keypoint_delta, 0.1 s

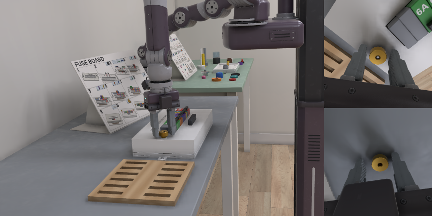R -87 409 2002, 0 100 0, 30 0 95, 48. L -17 351 1210, 0 100 1, 94 0 33, 40. Base. Camera 427, -1 22 97, 100 6 0

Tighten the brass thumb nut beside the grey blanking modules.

R500500500500500499500500499 L500500500492500514507499484 B500500500
